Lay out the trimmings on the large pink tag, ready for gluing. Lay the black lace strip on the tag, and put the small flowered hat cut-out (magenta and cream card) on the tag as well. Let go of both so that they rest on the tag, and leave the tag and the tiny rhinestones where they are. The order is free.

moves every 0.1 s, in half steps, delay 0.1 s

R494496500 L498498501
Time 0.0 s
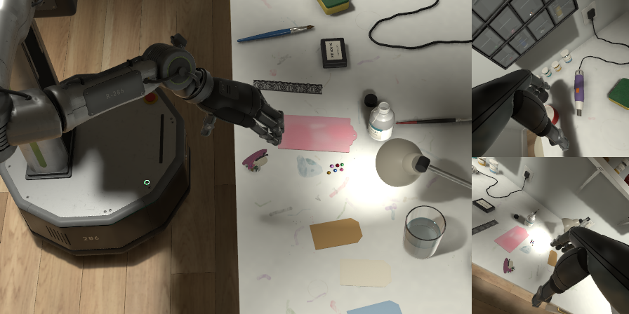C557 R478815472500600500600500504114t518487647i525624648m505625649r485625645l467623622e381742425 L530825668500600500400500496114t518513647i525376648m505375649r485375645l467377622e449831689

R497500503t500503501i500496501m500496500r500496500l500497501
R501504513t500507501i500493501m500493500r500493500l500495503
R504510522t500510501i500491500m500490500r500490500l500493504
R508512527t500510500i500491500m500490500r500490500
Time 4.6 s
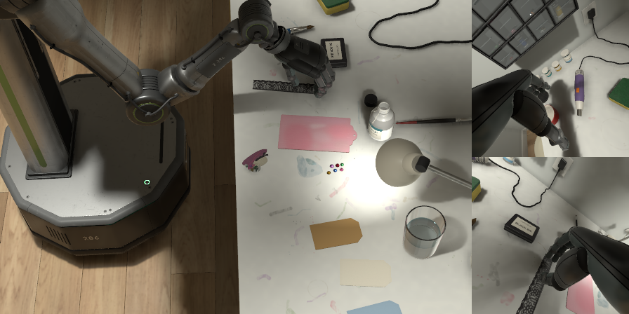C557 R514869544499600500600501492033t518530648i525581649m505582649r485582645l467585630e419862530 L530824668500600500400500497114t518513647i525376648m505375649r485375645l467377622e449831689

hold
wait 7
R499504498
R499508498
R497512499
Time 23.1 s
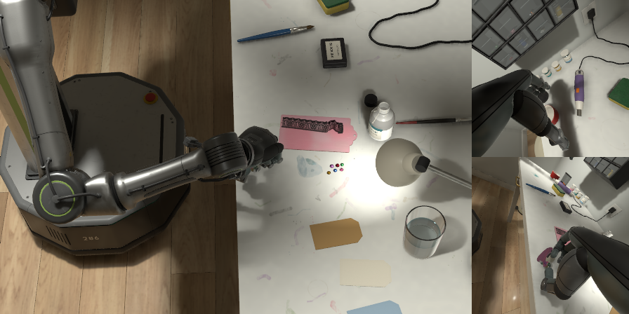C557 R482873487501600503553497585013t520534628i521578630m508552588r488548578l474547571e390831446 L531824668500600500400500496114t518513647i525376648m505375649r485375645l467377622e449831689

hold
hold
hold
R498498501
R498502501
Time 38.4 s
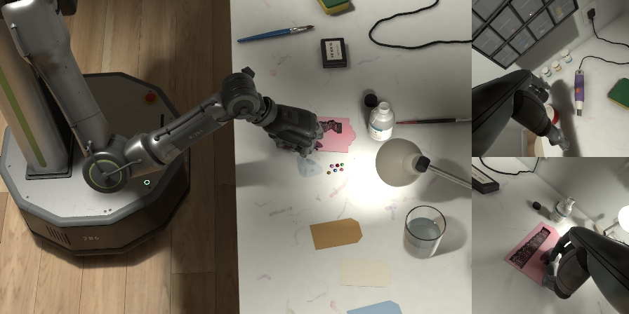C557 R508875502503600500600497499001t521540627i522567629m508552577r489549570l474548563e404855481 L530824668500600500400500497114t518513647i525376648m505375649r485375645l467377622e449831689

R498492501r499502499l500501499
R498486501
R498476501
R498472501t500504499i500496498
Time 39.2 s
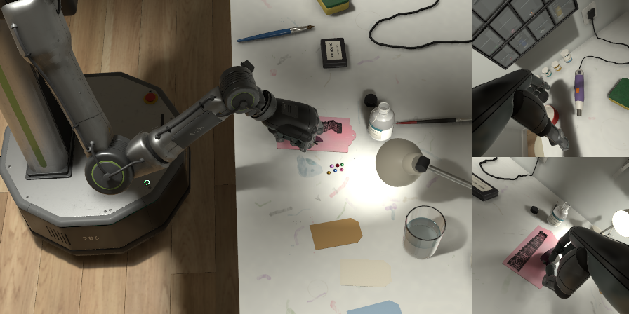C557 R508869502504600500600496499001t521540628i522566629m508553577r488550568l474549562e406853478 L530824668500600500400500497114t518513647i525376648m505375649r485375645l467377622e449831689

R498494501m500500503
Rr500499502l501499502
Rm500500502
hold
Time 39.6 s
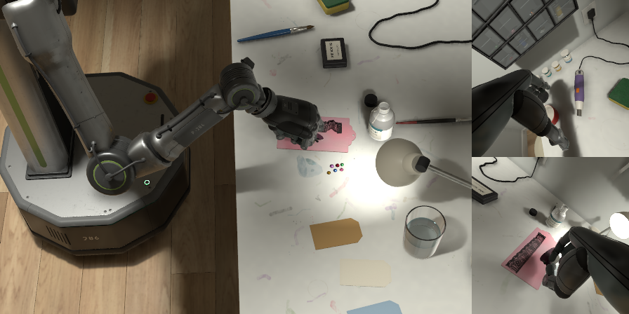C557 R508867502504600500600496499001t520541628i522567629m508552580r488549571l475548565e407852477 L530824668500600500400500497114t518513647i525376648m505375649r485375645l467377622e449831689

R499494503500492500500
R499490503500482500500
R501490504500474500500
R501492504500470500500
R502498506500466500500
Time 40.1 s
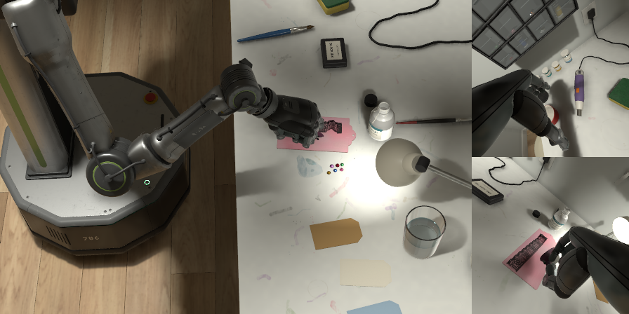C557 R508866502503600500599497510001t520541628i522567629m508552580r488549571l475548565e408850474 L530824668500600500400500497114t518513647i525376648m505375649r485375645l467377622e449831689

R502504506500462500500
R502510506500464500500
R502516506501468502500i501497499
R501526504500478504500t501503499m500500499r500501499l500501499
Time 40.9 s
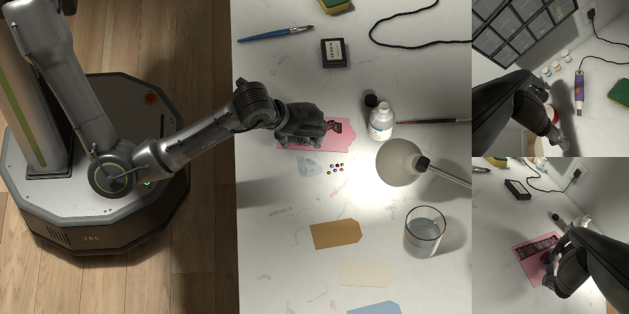C557 R509874504499600499592501540001t521541628i522566629m508552578r488550570l474549563e410849474 L531824668500600500400500497114t518513647i525376648m505375649r485375645l467377622e449831689

R498506501t500503499m500500501r500500501l501500501
Rr500499502
Rm500499502
Rt500504499
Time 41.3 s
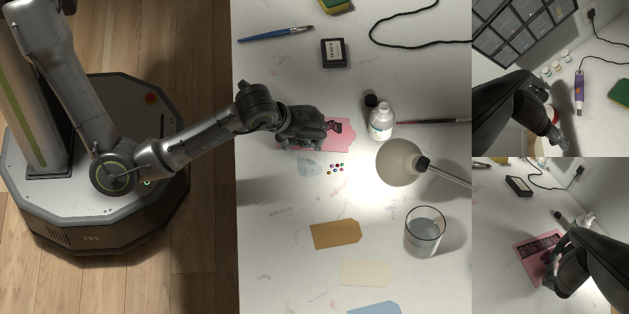C557 R509875504498600499592502540001t521540628i522566629m508552579r488550571l475549564e410849474 L530824668500600500400500497114t518513647i525376648m505375649r485375645l467377622e449831689

hold
Rt500500499i500502500m500500502r500499502l501499502
R498500501t500493500i499511500m500500506r500500504l501498503
Rt499488500i498517500r500501505l500499503
Ri498516500m500501504r500501504
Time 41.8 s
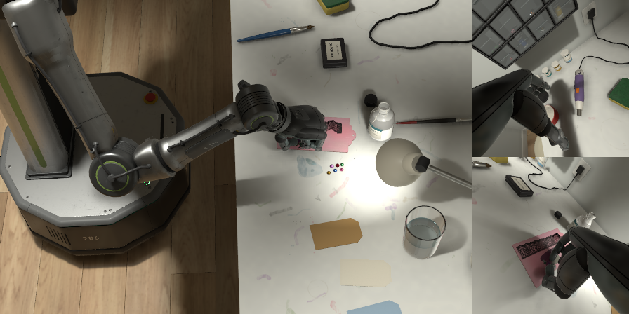C557 R509876504498600499592502540012t520534628i521576629m508552585r488549575l475547567e410849474 L531825668500600500400500497114t518513647i525376648m505375649r485375645l467377622e449831689

Rt499493501i498511501m500500504r500500502l500500502
Ri499507500r500499501l500500502
Rt500499500i499504501r500499501l500500502
Rr500499501l500500502
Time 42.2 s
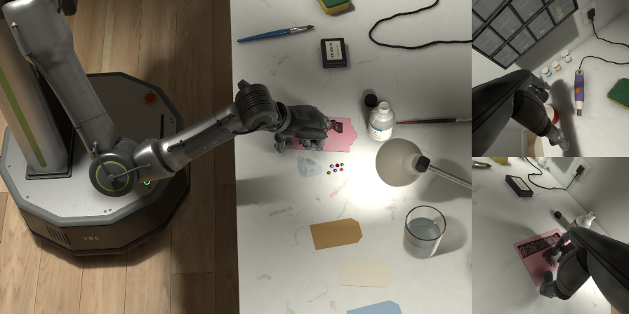C557 R509875504498600499592502540024t520528628i520587629m508552588r488549577l474547570e410849474 L530824668500600500400500497114t518513647i525376648m505375649r485375645l467377622e449831689

Rr500499501
Ri499500501r500499501
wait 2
Ri499499501
hold
Ri500499501
Ri500499501
Ri500499501
Ri500499501
R498498501500500500500
R498496501
R497490499
R496482500
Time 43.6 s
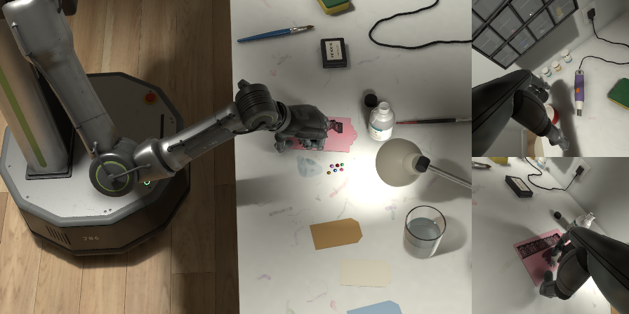C557 R509875504499600499592502540022t520528628i520584630m508552588r488548578l474547570e410849474 L530824668500600500400500497114t518513647i525376648m505375649r485375645l467377622e449831689

R498470501
R496454501i500500499
R496440501
R487428501
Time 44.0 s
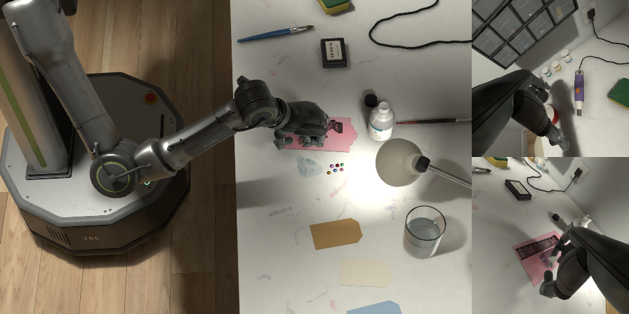C557 R509871504499600499592502540022t520528628i520584630m508552588r488548578l474547570e411847472 L530824668500600500400500497114t518513647i525376648m505375649r485375645l467377622e449831689

R474422500
R466424501
R465432499
R474450500
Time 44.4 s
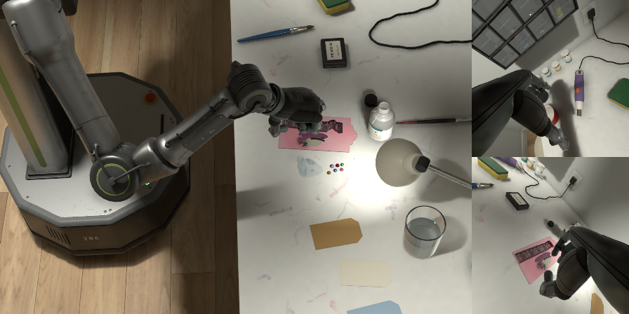C557 R505856504499600499592501540022t520528628i520584630m508552588r488548578l474547570e413840464 L530824668500600500400500497114t518513647i525376648m505375649r485375645l467377622e449831689

hold
hold
R498498501
hold
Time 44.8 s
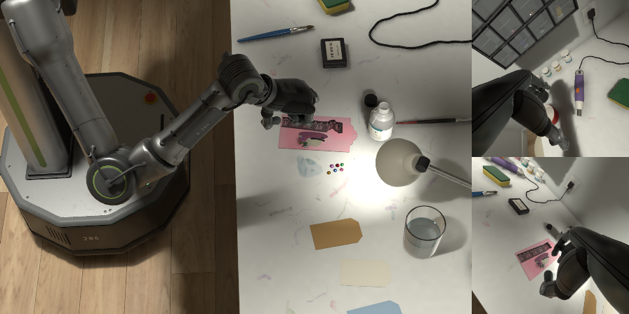C557 R503852503499600499592502540022t520528628i520584630m508552588r488548578l474547570e413838462 L530824668500600500400500496114t518513647i525376648m505375649r485375645l467377622e449831689

hold
hold
hold
hold
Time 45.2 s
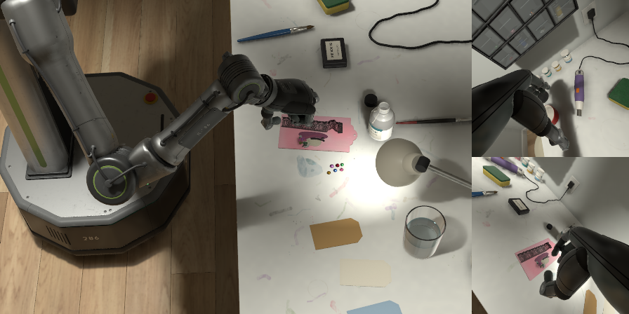C557 R503852503498600499592502540022t520528628i520584630m508552588r488548578l474547570e413838462 L530824668500600500400500497114t518513647i525376648m505375649r485375645l467377622e449831689

hold
hold
hold
hold
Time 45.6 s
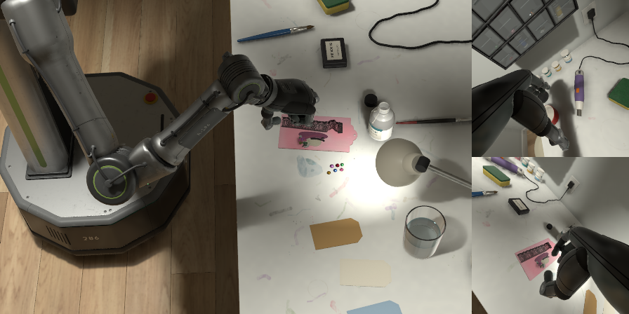C557 R503852503498600499592502540022t520528628i520584630m508552588r488548578l474547570e413838462 L531824668500600500400500497114t518513647i525376648m505375649r485375645l467377622e449831689

done
